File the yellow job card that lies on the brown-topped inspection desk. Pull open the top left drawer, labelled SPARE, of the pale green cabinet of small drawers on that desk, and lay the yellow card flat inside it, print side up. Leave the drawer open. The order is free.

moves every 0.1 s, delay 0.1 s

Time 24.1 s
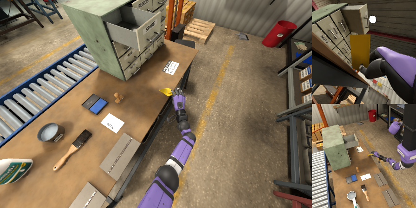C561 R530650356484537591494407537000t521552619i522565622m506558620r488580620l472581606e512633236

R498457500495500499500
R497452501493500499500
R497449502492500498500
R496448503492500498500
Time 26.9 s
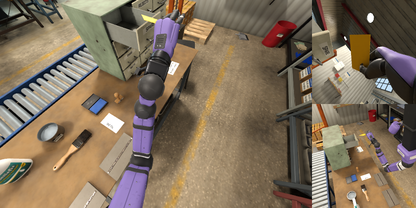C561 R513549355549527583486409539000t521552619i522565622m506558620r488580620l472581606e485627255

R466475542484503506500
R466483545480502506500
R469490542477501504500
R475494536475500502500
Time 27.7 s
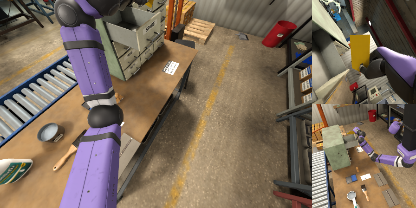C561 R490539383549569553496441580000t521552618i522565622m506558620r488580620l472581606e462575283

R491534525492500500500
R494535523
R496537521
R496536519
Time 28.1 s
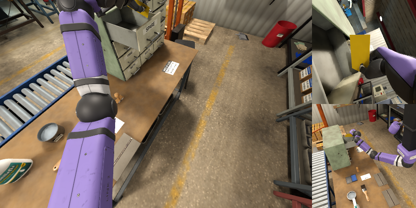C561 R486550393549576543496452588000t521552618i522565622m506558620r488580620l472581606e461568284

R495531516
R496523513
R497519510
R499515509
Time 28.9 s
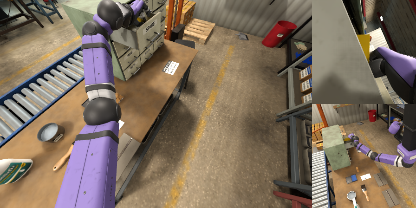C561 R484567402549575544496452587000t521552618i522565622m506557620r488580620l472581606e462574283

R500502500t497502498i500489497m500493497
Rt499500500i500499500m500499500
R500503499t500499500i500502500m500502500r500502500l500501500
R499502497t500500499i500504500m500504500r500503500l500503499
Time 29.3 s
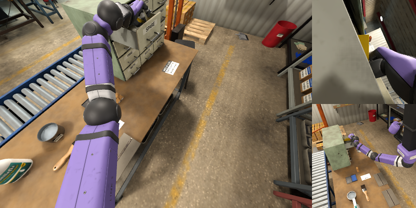C561 R484567402549575544496452587000t521549619i522564622m506557620r488580620l472581606e462574283

R494502494497501504500t500498499i500504500m500504500r500505500l500504499
R489502491494501508500t498488501i500508500m500508501r500507500l500507498
R486502489493501509500t495476502i500511500m499512502r500507500l500506498
R487503488493501509500t495479503i499507500r500502500l500503499
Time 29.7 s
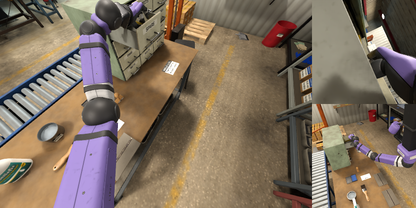C561 R482568400545579541499455589005t521546619i522570623m506563620r487585620l472586605e461573283

R491503491495501506500t496486502i499501501m499505502r500497500l500498501
R496499496t498494501i499496500m499500501r500494500l500495501
R499490498i500494500r500493499l500494502
R499479498t499498500r500493499l501494502
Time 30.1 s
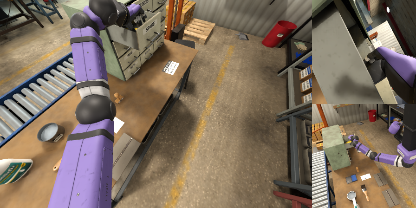C561 R478569396539585535503461592033t516526622i521575623m505572623r487585620l472586605e459570283

R499468498t499499500r500494500l500496501
R498464497m500501500r500494500l500494501
R497459495501499498500r500493500l500493501
R496458492503499496500r500495500
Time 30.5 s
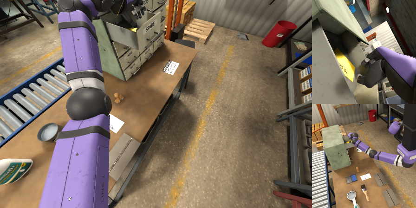C561 R477558395539585535503461592032t515524622i521571623m504571623r488577619l472580607e458561284

R501462482505500494500
R507471473505500494500l500498500
R512482467504500494500
R512491468502499496500
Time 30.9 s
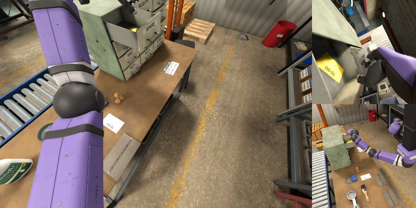C561 R478543389544580540500456590032t515524622i521571623m504572623r488572619l472574607e455558283

R508497479501500498500
Rl501499500
R501501499
hold
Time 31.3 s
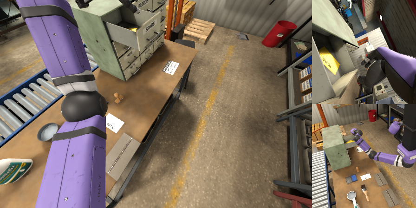C561 R481540380547578543497453588032t515524622i521571623m504572623r488572619l472573607e455563283

hold
hold
hold
hold
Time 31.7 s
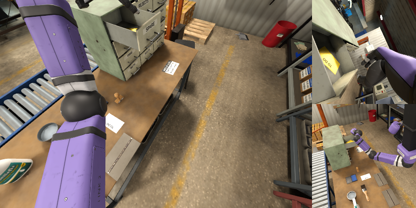C561 R481541380547578542498453588032t515524622i521571623m504572623r488572619l473572607e455563283

hold
hold
hold
hold
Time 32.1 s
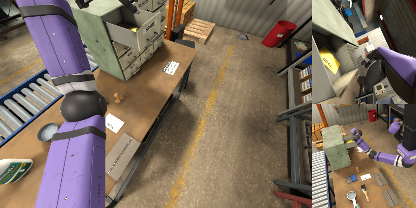C561 R481541380547578542498454589032t515524622i521571623m504572623r488572619l473572607e455563283

done
